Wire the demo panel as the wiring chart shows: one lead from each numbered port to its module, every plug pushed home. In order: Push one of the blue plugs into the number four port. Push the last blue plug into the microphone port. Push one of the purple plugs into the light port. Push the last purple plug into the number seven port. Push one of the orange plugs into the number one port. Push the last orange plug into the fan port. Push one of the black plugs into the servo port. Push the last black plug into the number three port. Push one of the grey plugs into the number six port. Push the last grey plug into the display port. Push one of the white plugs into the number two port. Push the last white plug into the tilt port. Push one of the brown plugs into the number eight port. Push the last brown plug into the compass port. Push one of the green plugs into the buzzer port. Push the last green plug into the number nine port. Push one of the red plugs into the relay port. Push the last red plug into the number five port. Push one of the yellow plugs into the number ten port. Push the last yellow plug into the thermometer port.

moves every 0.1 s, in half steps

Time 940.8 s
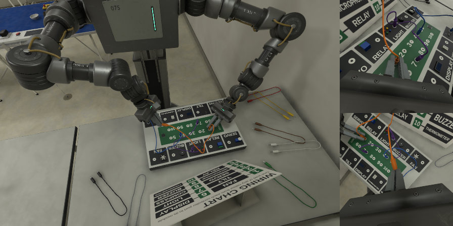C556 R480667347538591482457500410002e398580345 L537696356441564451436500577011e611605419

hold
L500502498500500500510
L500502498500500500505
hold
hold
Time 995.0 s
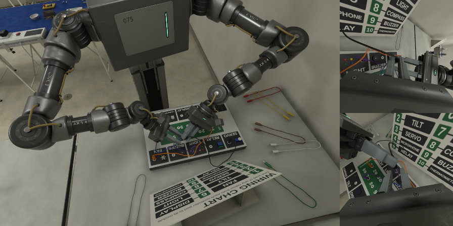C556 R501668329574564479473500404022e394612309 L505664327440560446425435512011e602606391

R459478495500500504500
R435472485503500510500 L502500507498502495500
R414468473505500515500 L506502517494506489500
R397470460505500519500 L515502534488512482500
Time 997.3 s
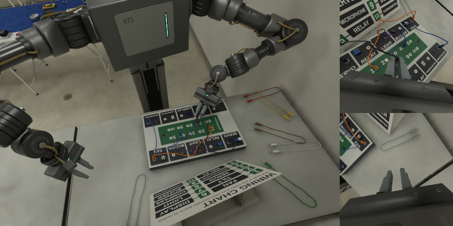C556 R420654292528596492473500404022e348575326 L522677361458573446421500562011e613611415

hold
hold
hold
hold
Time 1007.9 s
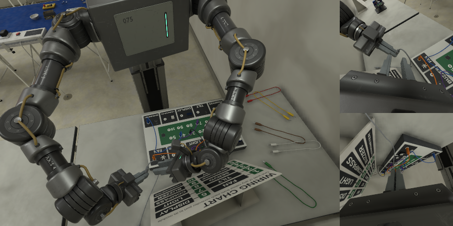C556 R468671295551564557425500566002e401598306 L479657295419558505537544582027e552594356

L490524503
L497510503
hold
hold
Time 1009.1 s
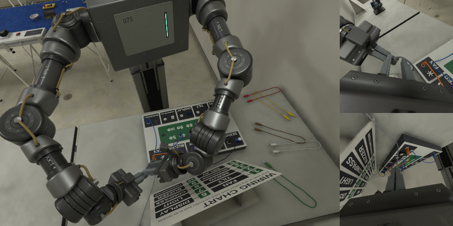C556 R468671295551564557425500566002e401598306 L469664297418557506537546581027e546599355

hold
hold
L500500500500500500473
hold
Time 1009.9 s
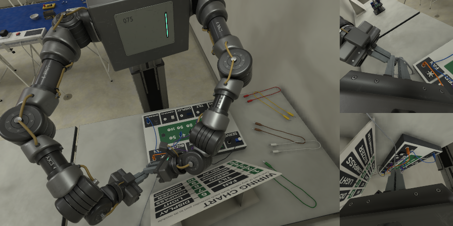C556 R468671295551564557425500566002e401598306 L469664297418557506537546581011e546599355

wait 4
R499498502500500500520
hold
hold
R500500500
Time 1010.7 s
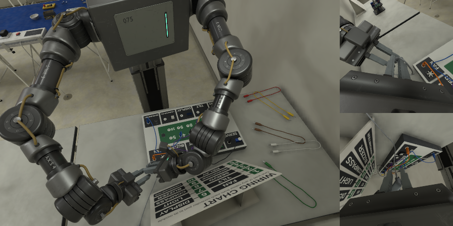C556 R468671295551564557425500566022e400598306 L469664297418557506537546581011e546599355

hold
hold
R499498497
R496494494
R485486488497498501500
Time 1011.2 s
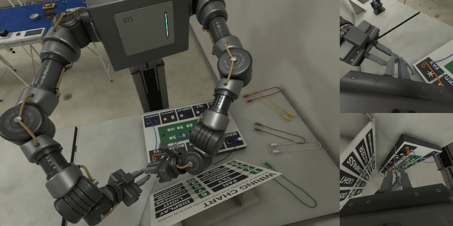C556 R467670295551564557425500566022e401598306 L469664297418557506537546581011e546599355

R469480479493496506500
R449478471487490512500 L494496504502498501500
R431476467478484517500 L484490513504496501500
R416478463468478522500 L469480524510490502500
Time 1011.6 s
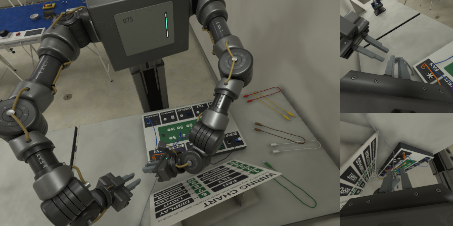C556 R458666289542573554421501561022e401589305 L467664298417556505536545582011e547599355

R402486464461474528500 L451468537516486504500
R396490464454470529500 L434460547519482505500
R395490466453470527500 L428456552519480505500
R402490466453472522500 L426456553521480506500
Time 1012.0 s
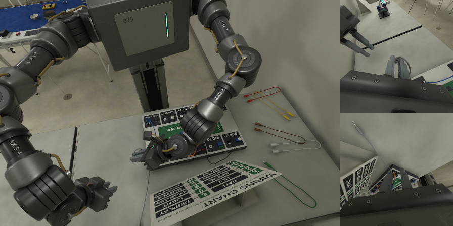C556 R437663281517593534410501543022e391576306 L455656307415553502524535591011e552599356

R413492470459476518500 L428456552521482508500
R432494476466480515500 L432460549519482507500
R453496484477486510500e463480513 L440464543517484507500
R473498492485492505500e479482509 L446466539517486507500
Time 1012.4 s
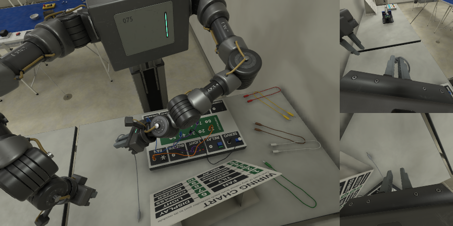C556 R422662276504599512405500530022e380570309 L440648317413549497510522597011e551602357

R491498496493496502500e490492505 L449468538517486507500
L449468538515486506500
L449470538515488506500
L449470536514488508500
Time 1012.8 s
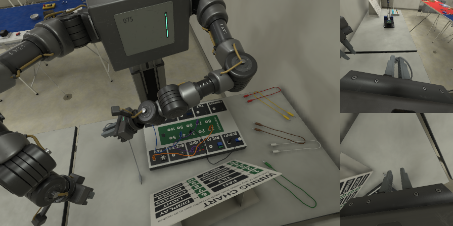C556 R420662276503600509404500528022e379569310 L429641325411546494499511599011e548604356

L449470536514488508500
L455472534513488505500
L464478527509492504500
L485488518507494503500
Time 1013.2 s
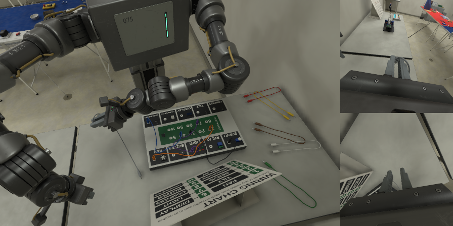C556 R420662276503600509404500528022e379569310 L420636331410543491491502600011e543606356

L508502512
L541518505
L567532505
L584540505
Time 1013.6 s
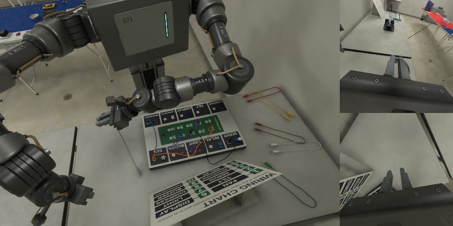C556 R420662276503600509404500528022e379569310 L427639333410543491490500599011e550609358

L588542504
L590544505
L590544505
L588542504
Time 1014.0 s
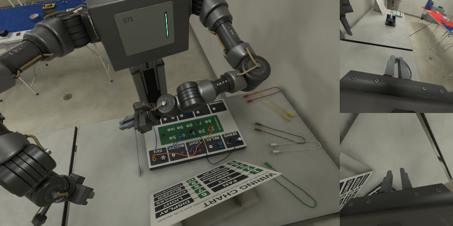C556 R420662276503600509404500528022e379569310 L446648334410542491490500599011e566614365

L587540504
L571534504
L551526503
L527514502
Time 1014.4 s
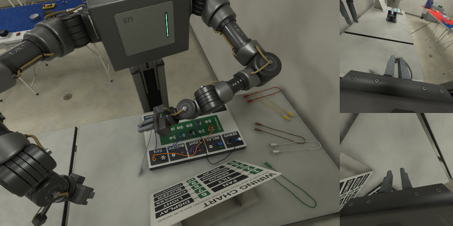C556 R421662276503600509404500528022e379569310 L461655335410542491490500599011e577617373

L511506500
hold
hold
hold
hold
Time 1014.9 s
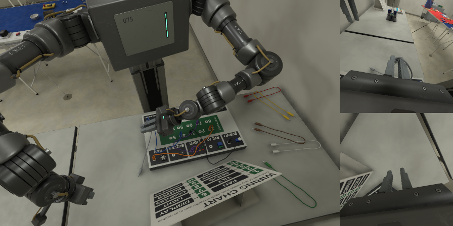C556 R420662276503600509404500528022e379569310 L462656335410543491490500599011e578617373

R509504510
R520510521499500502500 L500500500
R537516538497502501500
R552524553496502500500
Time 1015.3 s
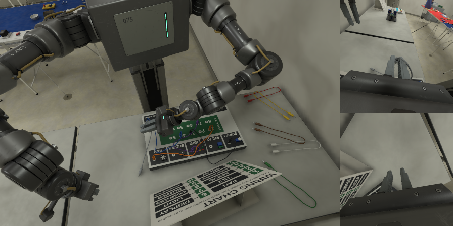C556 R424664280502600508404500529022e379570310 L462656335410543491490500599011e578617373

R566536567495502502500
R572548573495502502500
R572562573495502502500e551534484
R569572570496504500500
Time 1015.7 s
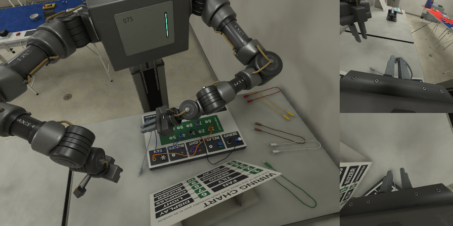C556 R439674294501600504405500530022e387576307 L462656335410543491490500599011e578617373

R561576563496502500500
R555578558496502500500
R544570547
R535560537
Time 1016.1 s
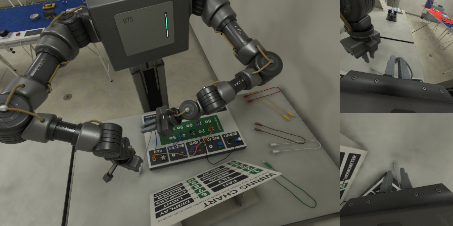C556 R451690306500600501405500532022e399588305 L462656335410543491490500599011e578617373

R522542521497500501500
R512528513
R506514507
hold
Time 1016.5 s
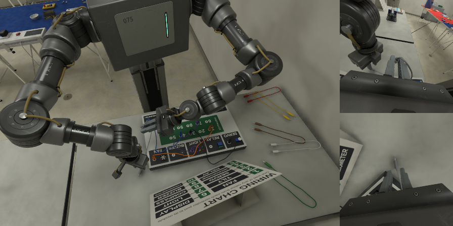C556 R454696309499600500405499532022e404593305 L462656335410543491490500599011e578617373

hold
hold
R495508490501502498500
R490520477
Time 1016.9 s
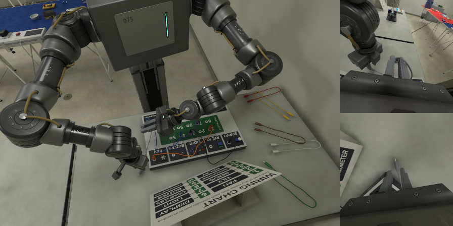C556 R453698308500600500405500533022e403594305 L462656335410543491490500599011e578617373

R485534466500504500500e499518502
R486542464500504500500e501522503
R492542476e503526503
R497536492e503524503
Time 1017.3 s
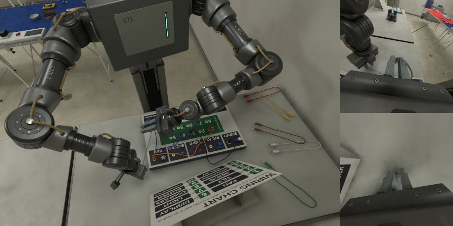C556 R451706302500600501406500534022e403598306 L462656335410543491490500599011e578617373

R498522499
R500514500
hold
hold
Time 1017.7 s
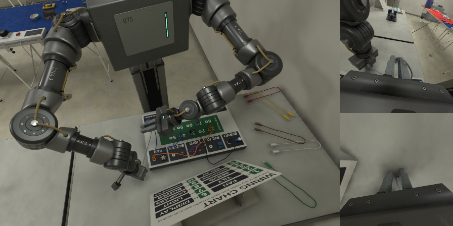C556 R451709302500600500406500534022e404601306 L462656335410543491490500599011e578617373

hold
R500498500500500500478
hold
hold
hold
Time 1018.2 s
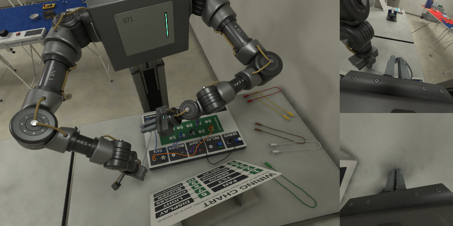C556 R451709302500600500406500534002e403600306 L462656335410543491490500599011e578617373

hold
hold
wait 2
R500494500 L515500506501500498500
R501484503501502498500 L534502513501500496500
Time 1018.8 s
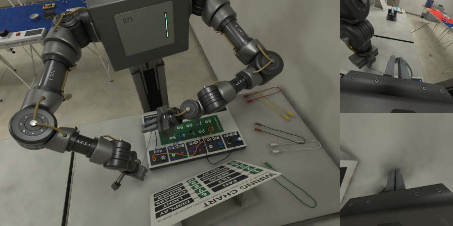C556 R451708302500600500406500535002e403600306 L464656335410543491490500599011e579617374

R508464507505504498500 L559504525500500494500
R516448515510504497500 L582506536502500490500
R526430527515508495500 L607508544501500486500
R537416538521512491500 L622512550501502486500
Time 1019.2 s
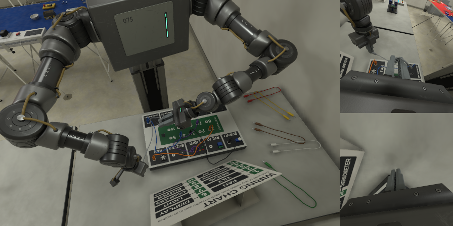C556 R455696306504600508408501539002e401595305 L483657343414551491489500599011e592612383

R546410546526514489500e493456497 L625514553502502484500e581456574
R552410553532516484500e492462499 L627516554502500484500e575454578
R558420559537516482500 L626520551502500484500
R564434566543518478500 L626524551502502484500
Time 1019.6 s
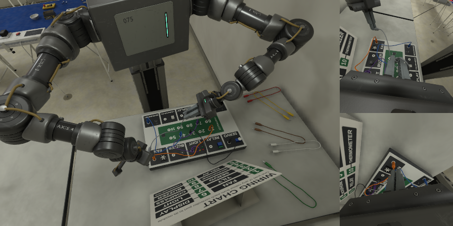C556 R466678317517594529413501550002e399587305 L509661354420560491489500599011e608604400

R571452571547520473500 L626528551502502484500
R575466572549520468500 L626532551503500482500
R570476568545518468500 L620538549502500484500
R558480559539516472500 L609542545503502486500
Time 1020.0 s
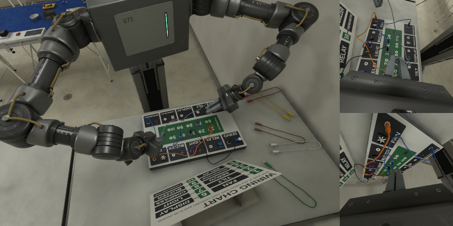C556 R481671332540575553421500561002e395596306 L535668364428569492489501599011e617599418

R543486543528512477500 L589544537502502488500e515488549
R528492528519508484500 L567542526502500490500e509492531
R514498514510504491500 L543536517
R505500504 L522528509
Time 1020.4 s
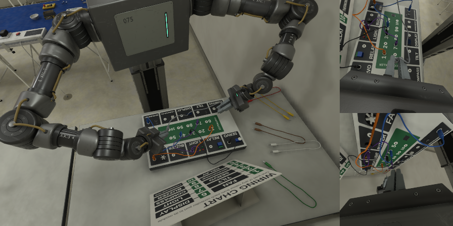C556 R486670337550564559424500565002e392604308 L548676370431572493490500599011e620598426

L509516504
L501506503501500498500
hold
hold
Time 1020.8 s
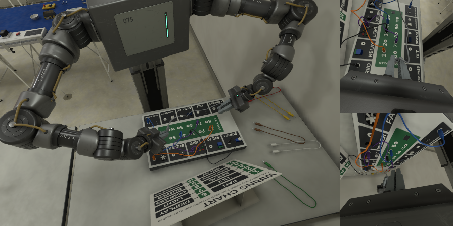C556 R486670337550564559424500565002e392605308 L548677370432573493490500599011e620598426

hold
hold
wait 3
L484502498
L465504495
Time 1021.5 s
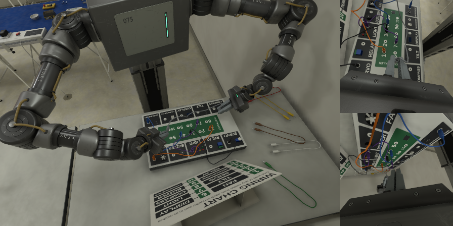C556 R486670337550564559424500565002e392604308 L547678370432573493490500599011e619599426

L445510493
L438516493497500501500
L450530496
L473544498
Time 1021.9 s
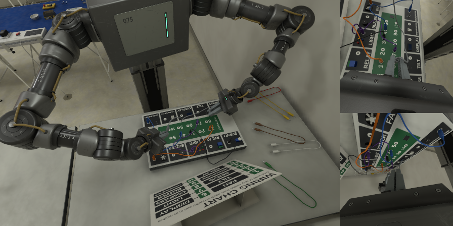C556 R486670337550564559424500565002e392604308 L536681368432573493490500599011e617604420

L492552499
L498550499
L500542500
L499534502
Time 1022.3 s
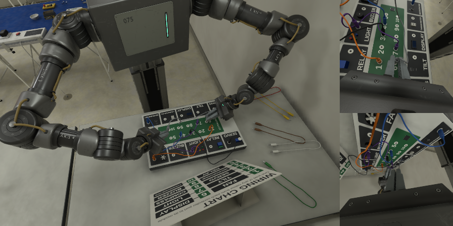C556 R486670337550564559424500565002e392604308 L535692368432573493490500599011e615610418

L500526500
L502528501
L500526500
L500524500
